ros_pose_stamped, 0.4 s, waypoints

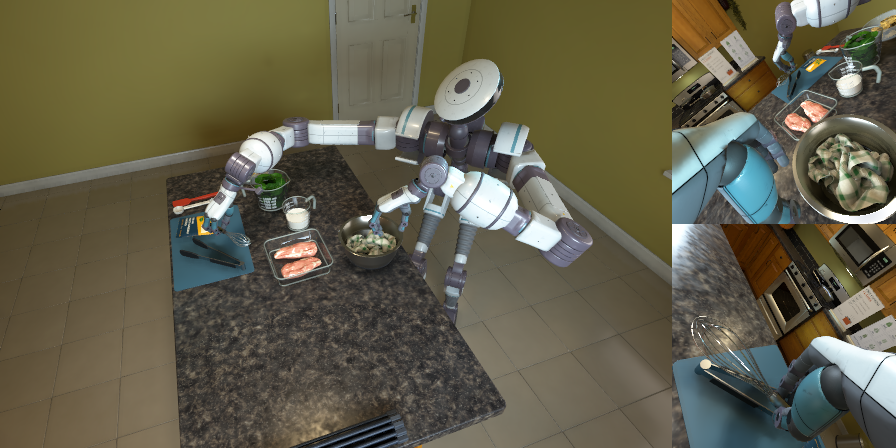R 774 -692 125, -5 -26 -97, 98 -22 1, 11, tips 21 43 153, 30 74 154, 6 74 154. L 617 -85 223, 1 1 -100, -52 85 0, 51, tips 21 -22 153, 30 -93 155, 6 -93 154. Camera 1636 254 1156, -67 -36 -65, -45 89 -3
right_pose: {position: {x: 0.7736, y: -0.6917, z: 0.1250}, orientation: {x: 0.774, y: 0.620, z: -0.099, w: 0.086}}
right_gripper: {position: 0.0105}
right_thumb: {thumb_x: 0.0215, thumb_y: 0.0430, thumb_z: 0.1528}
right_index: {index_x: 0.0300, index_y: 0.0742, index_z: 0.1544}
right_middle: {middle_x: 0.0058, middle_y: 0.0736, middle_z: 0.1538}
left_pose: {position: {x: 0.6172, y: -0.0847, z: 0.2234}, orientation: {x: -0.270, y: 0.963, z: 0.004, w: 0.006}}
left_gripper: {position: 0.0506}
left_thumb: {thumb_x: 0.0211, thumb_y: -0.0217, thumb_z: 0.1533}
left_index: {index_x: 0.0297, index_y: -0.0926, index_z: 0.1550}
left_middle: {middle_x: 0.0060, middle_y: -0.0927, middle_z: 0.1544}

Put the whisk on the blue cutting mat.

right_pose: {position: {x: 0.6836, y: -0.7391, z: 0.1246}, orientation: {x: 0.883, y: 0.452, z: -0.117, w: 0.058}}
right_gripper: {position: 0.0000}
right_thumb: {thumb_x: 0.0236, thumb_y: 0.0627, thumb_z: 0.1460}
right_index: {index_x: 0.0294, index_y: 0.0606, index_z: 0.1496}
right_middle: {middle_x: 0.0066, middle_y: 0.0673, middle_z: 0.1511}
left_pose: {position: {x: 0.5758, y: -0.1224, z: 0.2181}, orientation: {x: -0.104, y: 0.995, z: 0.001, w: 0.001}}
left_gripper: {position: 0.0496}
left_thumb: {thumb_x: 0.0212, thumb_y: -0.0230, thumb_z: 0.1533}
left_index: {index_x: 0.0297, index_y: -0.0932, index_z: 0.1549}
left_middle: {middle_x: 0.0059, middle_y: -0.0929, middle_z: 0.1545}
